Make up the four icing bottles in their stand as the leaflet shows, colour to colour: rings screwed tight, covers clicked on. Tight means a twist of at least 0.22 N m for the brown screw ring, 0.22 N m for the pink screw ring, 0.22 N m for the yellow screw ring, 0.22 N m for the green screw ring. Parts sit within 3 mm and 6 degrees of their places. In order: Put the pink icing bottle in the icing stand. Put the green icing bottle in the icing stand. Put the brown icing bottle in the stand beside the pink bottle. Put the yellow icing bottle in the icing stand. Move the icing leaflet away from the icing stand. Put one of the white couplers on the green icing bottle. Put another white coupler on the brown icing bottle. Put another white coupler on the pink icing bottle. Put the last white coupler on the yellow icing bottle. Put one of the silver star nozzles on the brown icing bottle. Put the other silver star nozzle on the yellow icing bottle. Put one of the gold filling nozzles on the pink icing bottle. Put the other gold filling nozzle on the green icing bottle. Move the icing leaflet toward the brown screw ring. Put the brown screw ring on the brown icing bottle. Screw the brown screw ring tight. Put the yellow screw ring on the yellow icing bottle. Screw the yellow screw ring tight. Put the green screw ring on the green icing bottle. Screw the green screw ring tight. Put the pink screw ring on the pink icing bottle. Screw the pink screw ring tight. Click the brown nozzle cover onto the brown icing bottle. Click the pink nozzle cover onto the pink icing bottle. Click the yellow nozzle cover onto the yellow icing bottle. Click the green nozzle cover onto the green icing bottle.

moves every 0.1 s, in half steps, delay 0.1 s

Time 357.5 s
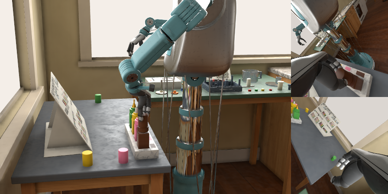C515 R483579777500600500413499451035t516522624i521572626m504572625e573532787 L495607562500600500466500406030t514477624i521432625m504432625e531508532

hold
L500502500500502500500t502485497i500509498m500505499e503508500
L500502500500504500500t500501500i500501500m500501500
Li500499500m500499500
L500502500500502500500t500501500i500498500m500498500
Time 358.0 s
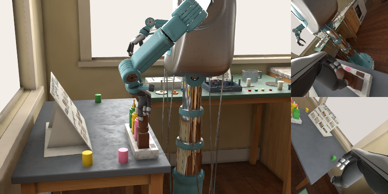C515 R483579777500600500413499451035t516522624i521572626m504572625e573532787 L495607562500600500464500407033t514479625i521431625m503432625e532509532

L499500498t500501500i500498500m500497500
L499494498t500502500i500498500m500497500
L500478500t500508500i499491500m500491500
L497462500498496501500t500507500i499491500m501492500
L487458490500486500500t501504500i500494500
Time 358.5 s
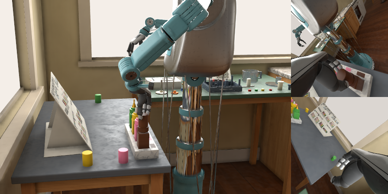C515 R483579777500600500413500451035t516522624i521572626m504572625e573532787 L495603562500600500465500406048t514485625i521422625m504423625e534507532

L474464480500478500500i500499500
L459476469500472500500
L450488461500468500500
L449502462500468500500
L455516467500470500500
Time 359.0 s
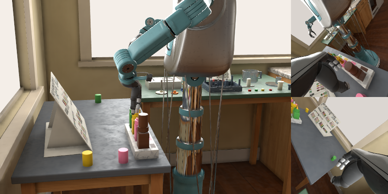C515 R483579777500600500413500451035t516522624i521572626m504572625e573532787 L484597554500600500490500401050t515486625i521421625m504421625e533506532

L465532472500470500500
L471546477500470500500
L479560484498468501500
L484568487498466501500
L490572490498464501500
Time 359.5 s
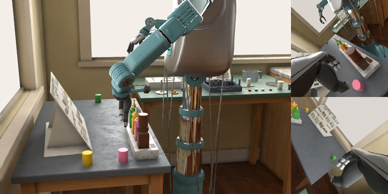C515 R483579777500600500413500451035t516522624i521572626m504572625e573532787 L477611548500600500520500402050t515486625i521421625m504421625e527514535

L493574495500464503500
L496570498501466502500
L499562498500470500500
L500548500498478501500
L503534500498486501500
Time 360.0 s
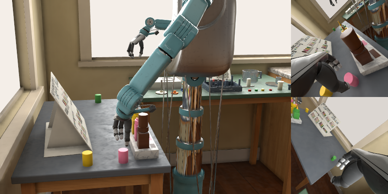C515 R483579777500600500413500451035t516522624i521572626m504572625e573532787 L476628547500600500547500412050t515486625i521421625m504421625e526526540

L500518500
hold
hold
hold
L502516499
L502532499
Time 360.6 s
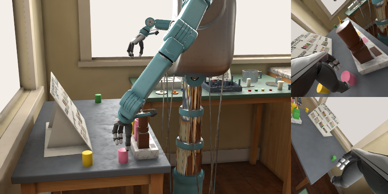C515 R483579777500600500413500451035t516522624i521572626m504572625e573532787 L476631547499600500549500413050t515486625i521421625m504421625e525529541

L500534500499500498500
L500524500
L500512500
hold
hold
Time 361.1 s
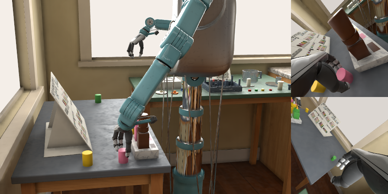C515 R483579777500600500413500451035t516522624i521572626m504572625e573532787 L476637547500600500549500413050t515486625i521421625m504421625e523534545

L500502500t500497500i500503500m500503500
Lt500494500i500505500m500505500
L500502500
L502504499t500495500i500505500m500505500
Lt500495500i500505500m500505500
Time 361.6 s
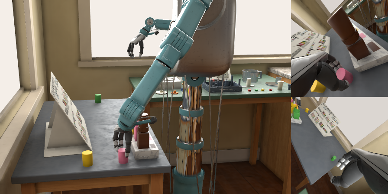C515 R483579777500600500413500451035t516522624i521572626m504572625e573532787 L476638547500600500549500413039t515480625i521426625m504426625e523535546

L500502500t500496500i500504500m500505500
Lt500495500i500505500m500505500
Lt500500499i500499500m500505500
Lt500493498i500503499m500501499
Lt501482496i500510498m500503499
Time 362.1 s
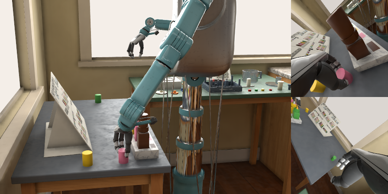C515 R483579777500600500413500451035t516522625i521572626m504572625e573532787 L476638547500600500549500413033t515479624i521429625m504431625e523535546

L500498500t501479495i500512497m500505498
L500482500
L500460500500502500500i499513496m500508497
L502434499500506500500i499513497
L500414500503512500500t502481495
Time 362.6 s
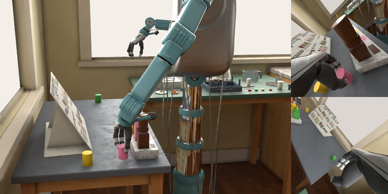C515 R483579777500600500413500451035t516522624i521572626m504572625e573532787 L476630547500600499547499412030t515476624i521430625m504431625e526527540

L501402502502514499500t502479495i499513497
L501400502502512499500t502477494i499515496m501508498
L502406506500512500500t502474492i499517495m501509497
L506416513502512499500t503473491i499518495
L509428521502510499500
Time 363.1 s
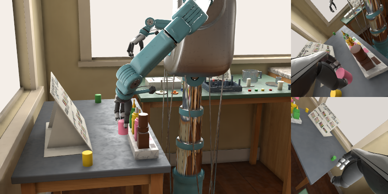C515 R483579777500600500413500451035t516522624i521572626m504572625e573532787 L477604549500600500537500407030t515475624i521430625m504431625e534509532

L511436527503510500500
L513446536503510500500
L517454543500508500500
L523468551500508500500
L527478558502508499500
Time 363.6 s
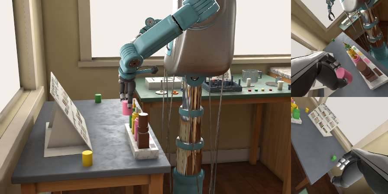C515 R483579777500600500413500451035t516522624i521572626m504572625e573532787 L481591559500600500529500404030t516475624i521430625m504431625e542501529

L530488569502510499500
L533496579502512499500
L533506576500512500500
L530514566501510502500
L522526546503508500500
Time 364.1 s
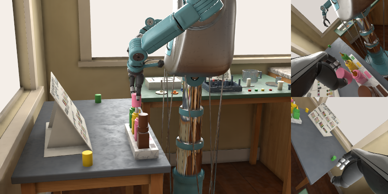C515 R483579777500600500413500451035t516522624i521572626m504572625e573532787 L490591579500600500518500402030t516475624i521430625m504431625e543500529

L511536527502506499500
L506546511t501474492m501510497
L501548502
L500538500
L500524500
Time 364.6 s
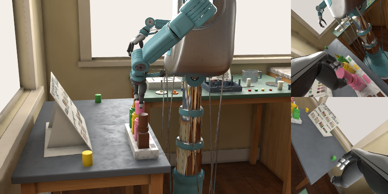C515 R483579777500600500413500451035t516522624i521572626m504572625e573532787 L491602581500600501517501401030t515475624i521430625m504431625e538506531

L500512500
hold
L500500500
hold
hold
L500502500501500502500
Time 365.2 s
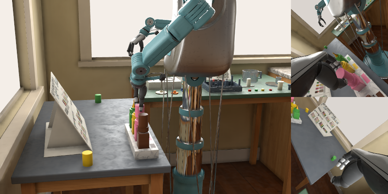C515 R483579777500600500413500451035t516522624i521572626m504572625e573532787 L491603582500600501516501401030t515475624i521430625m504431625e537507531

L500504500504500502500
L500506500
L498508501501500502500e491502502
L498510501e491502502
L500510500e496502501
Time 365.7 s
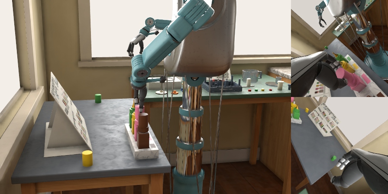C515 R483579777500600500413500451035t516522624i521572626m504572625e573533787 L491605582499600503516503401030t515475624i521430625m504431625e536508531

L502510499e494504502
L502512499
L502516499
L504518499
L500512500t504474492m500511496
